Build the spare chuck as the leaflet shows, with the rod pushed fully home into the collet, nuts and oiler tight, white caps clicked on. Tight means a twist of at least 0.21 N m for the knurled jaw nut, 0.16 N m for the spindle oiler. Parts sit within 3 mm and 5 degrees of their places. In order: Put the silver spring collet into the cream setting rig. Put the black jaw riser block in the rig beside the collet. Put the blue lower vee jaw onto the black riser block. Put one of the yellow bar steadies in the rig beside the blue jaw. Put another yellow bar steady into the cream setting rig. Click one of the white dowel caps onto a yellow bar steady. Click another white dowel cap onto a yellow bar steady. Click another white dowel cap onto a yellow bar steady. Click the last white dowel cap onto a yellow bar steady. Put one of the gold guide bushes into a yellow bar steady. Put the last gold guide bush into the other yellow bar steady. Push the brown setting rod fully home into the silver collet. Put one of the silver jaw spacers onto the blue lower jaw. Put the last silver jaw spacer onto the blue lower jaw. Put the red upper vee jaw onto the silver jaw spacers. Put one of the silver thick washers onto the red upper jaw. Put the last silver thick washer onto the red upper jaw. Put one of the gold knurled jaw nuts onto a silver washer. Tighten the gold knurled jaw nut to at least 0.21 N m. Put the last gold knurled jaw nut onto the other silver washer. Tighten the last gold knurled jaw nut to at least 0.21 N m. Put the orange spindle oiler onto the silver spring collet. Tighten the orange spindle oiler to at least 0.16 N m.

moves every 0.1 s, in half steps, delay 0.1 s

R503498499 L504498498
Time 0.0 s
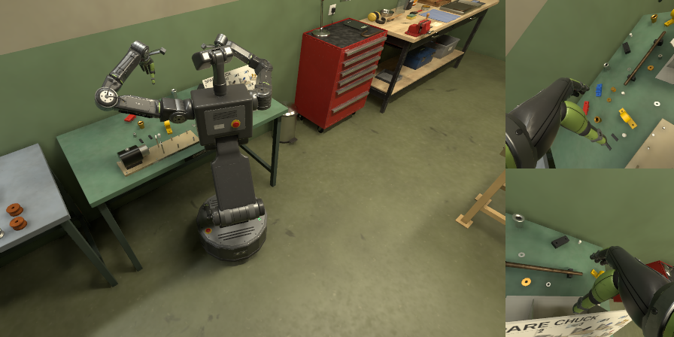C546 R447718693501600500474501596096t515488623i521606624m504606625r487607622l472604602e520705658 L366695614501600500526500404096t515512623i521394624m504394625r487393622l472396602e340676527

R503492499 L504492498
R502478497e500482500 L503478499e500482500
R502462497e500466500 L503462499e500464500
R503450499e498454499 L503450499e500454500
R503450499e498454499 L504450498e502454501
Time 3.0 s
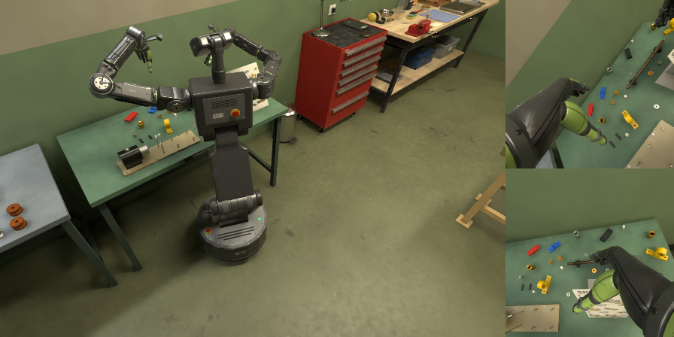C546 R433699667443557440467551580096t515488623i521606624m504606625r487607622l472604602e534692656 L366678614501600500526500404096t515512623i521394624m504394625r487393622l472396602e340659527

R495456453436516534500e534512490
R501444459431516534500e534508490
R506440466425518532500e538508487
R512432477419520531500e539510486
R516422489414520531500e537508485
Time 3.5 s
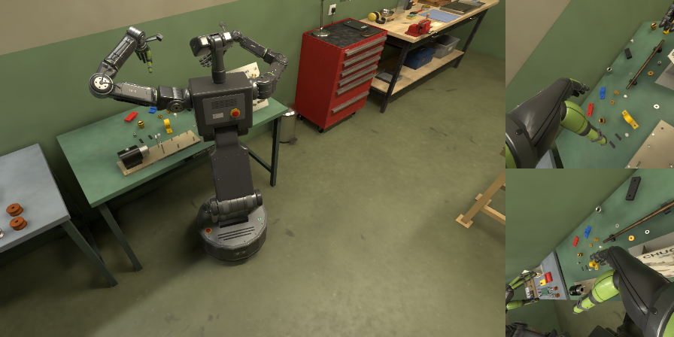C546 R432682658425497434459580543096t515488623i521606624m504606625r487607622l472604602e544694653 L366678614501600500526500404096t515512623i521394624m504394625r487393622l472396602e340659527

R523426504409520528500e538512483
R528426519406520526500e539510481
R534432532402518524500e540508480
R542440546398518523500e538508479
R547450558394516521500e539506477
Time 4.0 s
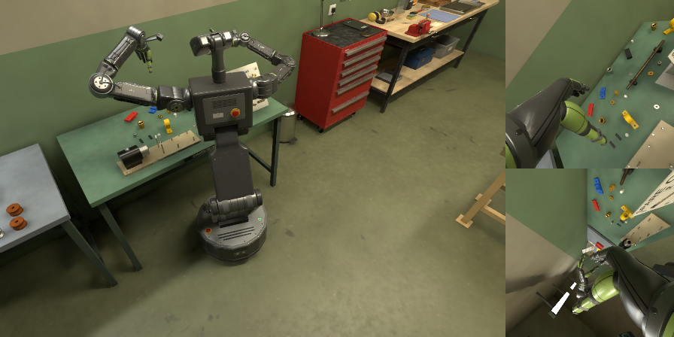C546 R440661666424437484442577476096t515488623i521606624m504606625r487607622l472604602e555696647 L366678614501600500526500404096t515512623i521394624m504394625r487393622l472396602e340659527

R551462567393516523500e538506476
R556476575393516523500e536508475
R558486579393516523500e533504475
R561490582397518525500e533496475
R563494582401522525500e533488475
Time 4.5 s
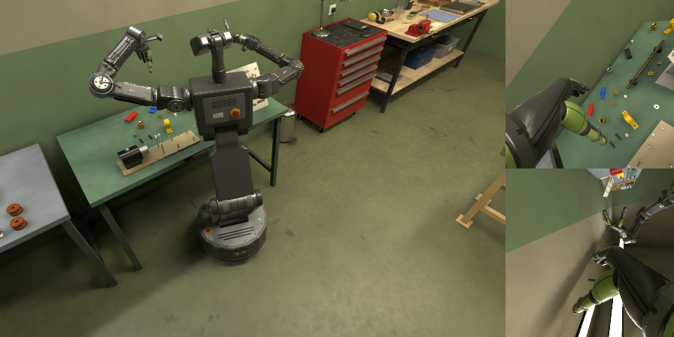C546 R455655691441447561423513437096t515488623i521606624m504606625r487607622l472604602e565696640 L366678614501600500526500404096t515512623i521394624m504394625r487393622l472396602e340659527

R566496574407526524500
R564500561413528521500
R560508545420526518500
R557522529424526515500e517482482
R555532514427524513500e515490486
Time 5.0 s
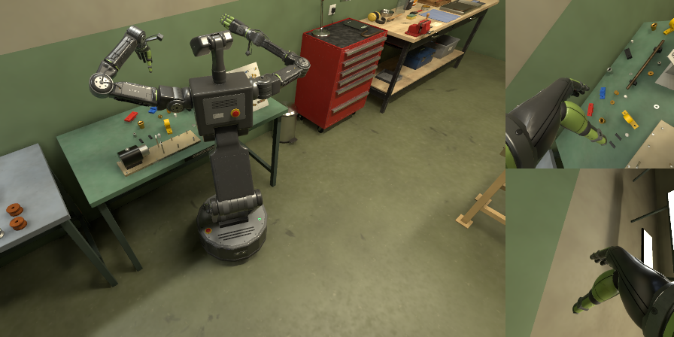C546 R474661708470512595414454478096t515488623i521606624m504606625r487607622l472604602e571691635 L366678614501600500526500404096t515512623i521394624m504394625r487393622l472396602e340659527

R549540499428520511500
R545544487430520508500
R543548474434518505500
R540548463437516504500
R538546455439514501500
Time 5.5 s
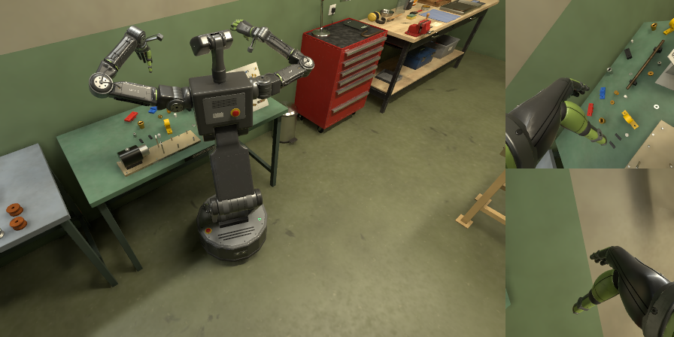C546 R486675703482561577417448521096t515488623i521606624m504606625r487607622l472604602e576687630 L366678614501600500526500404096t515512623i521394624m504394625r487393622l472396602e340659527

R537546450443514499500
R541544447448514497500
R545542448451514497500
R548542450452512495500
R549540452456512495500
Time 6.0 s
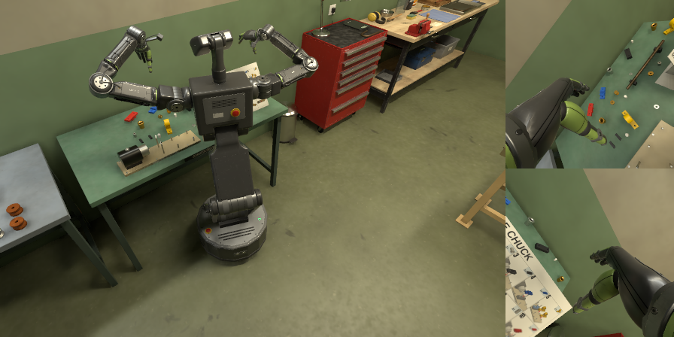C546 R499690687492593536422472555096t515488623i521606624m504606625r487607622l472604602e580686625 L366678614501600500526500404096t515512623i521394624m504394625r487393622l472396602e340659527

R552536456461512495500
R551532461464512495500
R546528465468510495500
R542524469473510495500
R534518474477508496500
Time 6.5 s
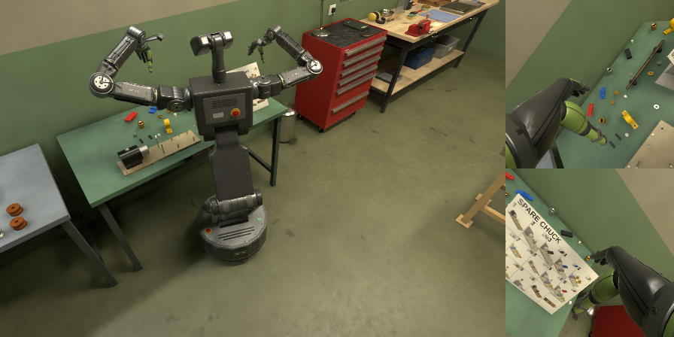C546 R511698677498600509427492568096t515488623i521606624m504606625r487607622l472604602e584686618 L366678614501600500526500404096t515512623i521394624m504394625r487393622l472396602e340659527

R526512480483504497500
R518508485489502498500
R510504492494502499500
hold
R499498497
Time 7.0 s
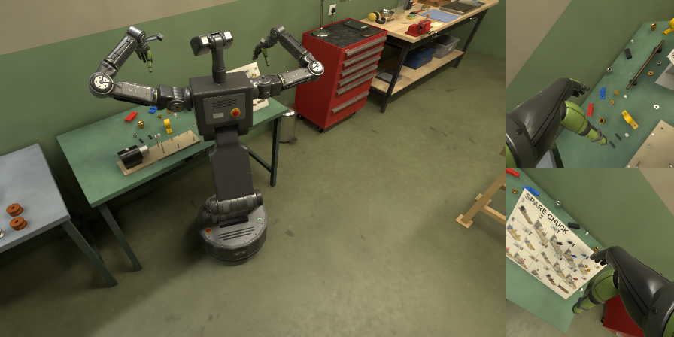C546 R515701673500600500429500570096t515488623i521606624m504606625r487607622l472604602e585687616 L366678614501600500526500404096t515512623i521394624m504394625r487393622l472396602e340659527

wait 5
R499496497
hold
hold
hold
hold
L497500498
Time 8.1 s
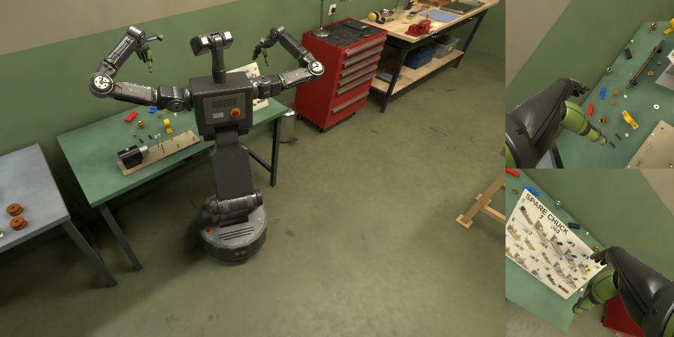C546 R515700673500600500429500570096t515488623i521606624m504606625r487607622l472604602e585687616 L366678614501600500526500404096t515512623i521394624m504394625r487393622l472396602e340659527

L491500495501500498500
L485502494e498514492
L481506493502500497500e499516486
L476508493502500497500e496522486
L475510492503500495500e493530489
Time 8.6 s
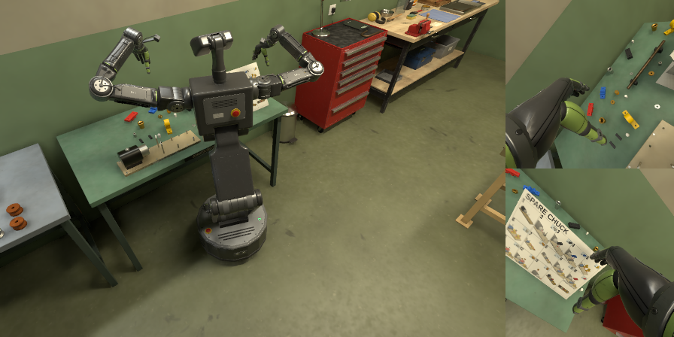C546 R515700673500600500429500570096t515488623i521606624m504606625r487607622l472604602e585687616 L362680613504600501526500404096t515512623i521394624m504394625r487393622l472396602e339663525

L472514493503502495500e493534489
L473518495503504495500e492536490
L475520499501506494500e490536497
L478524501501508494500e489542498
L481528505503510495500e490544501
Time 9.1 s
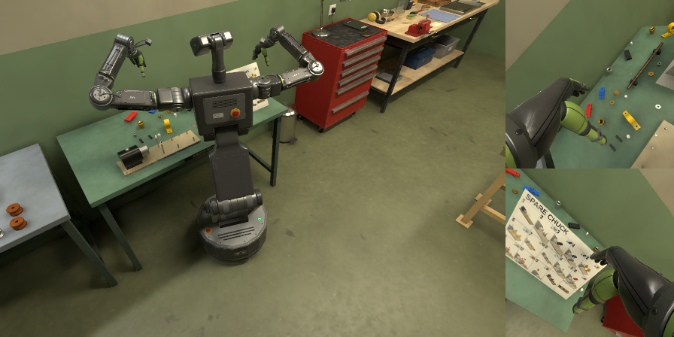C546 R515700673500600500429500570096t515488623i521606624m504606625r487607622l472604602e585687616 L355685613510599503522501402096t515512623i521394624m504394625r487393622l472396602e336674523

L487526511502512497500e488542509
L494526515502514497500e487540518
L498528520501516498500e487538522
L503526523500518500500e486532527
L508524526501520503500e487524530
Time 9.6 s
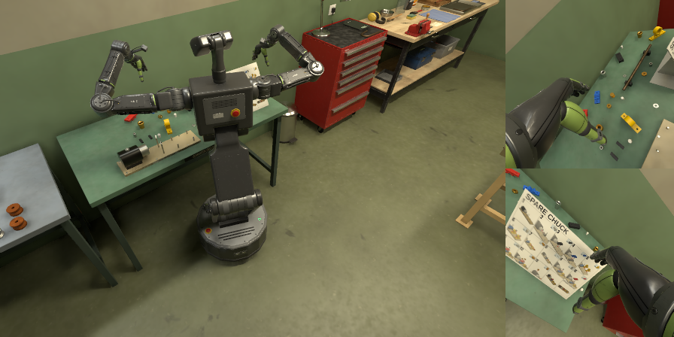C546 R515700673500600500429500570096t515488623i521606624m504606625r487607622l472604602e585687616 L354693618513599503508502400096t515512623i521394624m504394625r487393622l472396602e333685528

L511522528501522503500
L514518527500520504500e490520536
L517516526500520507500
L518512525500520507500
L517510522500516507500
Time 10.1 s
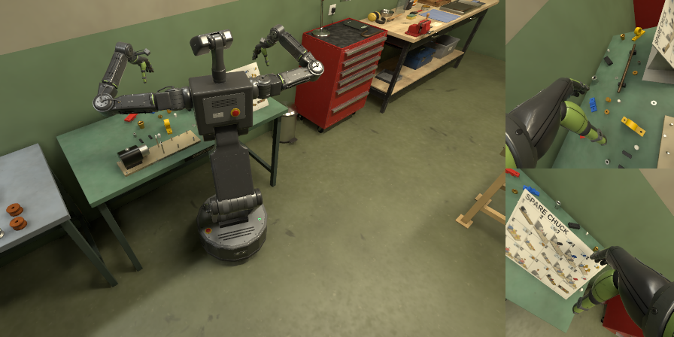C546 R515700673500600500429500570096t515488623i521606624m504606625r487607622l472604602e585686616 L358699626508600501486502401096t515512623i521394624m504394625r487393622l472396602e331691540

L514506520499514509500
L511502516499514509500
L511502513500512507500
L509502508501508505500e497480501
L507500504500506504500
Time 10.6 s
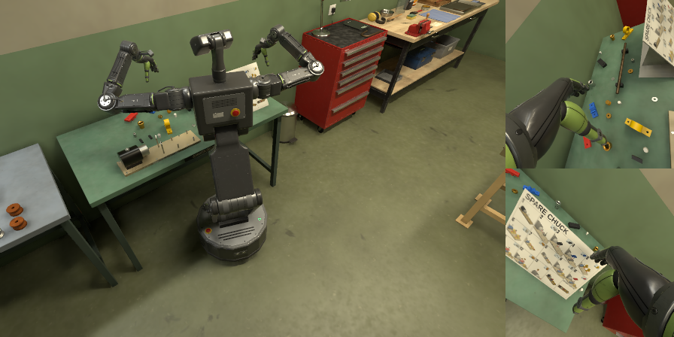C546 R515700673500600500429500570096t515488623i521606624m504606625r487607622l472604602e585686616 L360701631501600500476500403096t515512623i521394624m504394625r487393622l472396602e330693548

Le501472491
L503500499
hold
hold
hold
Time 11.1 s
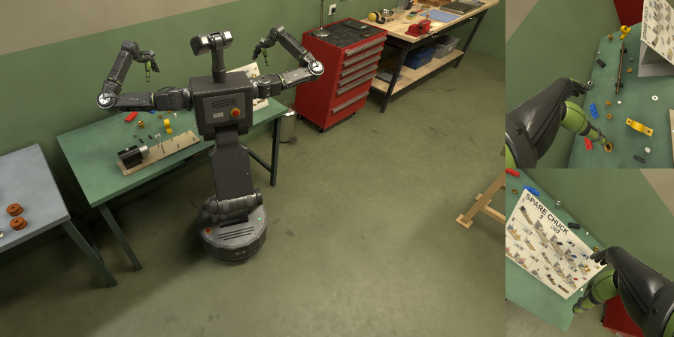C546 R515700673500600500429500570096t515488623i521606624m504606625r487607622l472604602e585686616 L361701631501600500475500403096t515512623i521394624m504394625r487393622l472396602e330692548

hold
hold
L500496496
L500494496
L500496496
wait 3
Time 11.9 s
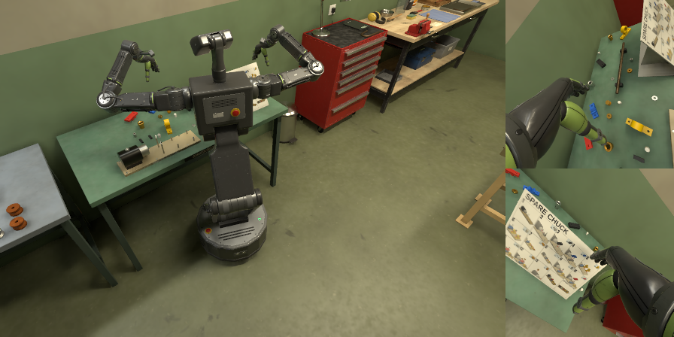C546 R515700673500600500429500570096t515488623i521606624m504606625r487607622l472604602e585686616 L361700630501600500475500403096t515512623i521394624m504394625r487393622l472396602e330692548

E492502
E472509
E450516
E440519
E452515
hold
